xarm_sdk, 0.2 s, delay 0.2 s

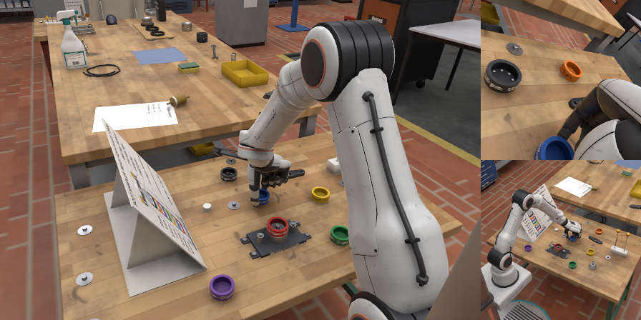R 694 -83 28, 0 0 -100, 74 -67 0, 35, tips 21 27 177, 21 105 178, 9 62 105, -14 57 93, -31 56 84. Base. Camera -100 295 725, 78 -30 -55, -34 -94 3
arm.set_servo_cartesian([694.4, -82.7, 27.7, 180.0, 0.3, 48.0])
arm.set_gripper_position(216)
arm.move_thumb(21.0, 27.3, 176.6)
arm.move_index(21.1, 104.6, 178.0)
arm.move_middle(9.0, 62.0, 105.1)
arm.move_ring(-14.2, 57.2, 93.4)
arm.move_little(-30.7, 55.7, 84.3)
base.move(0.0, 0.0, 0.0)

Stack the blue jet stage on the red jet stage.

arm.set_servo_cartesian([694.3, -82.7, 27.5, 180.0, 0.3, 48.0])
arm.set_gripper_position(107)
arm.move_thumb(22.0, 40.8, 174.5)
arm.move_index(22.8, 91.4, 175.8)
arm.move_middle(9.0, 62.0, 98.1)
arm.move_ring(-14.2, 57.2, 87.1)
arm.move_little(-29.2, 57.3, 78.5)
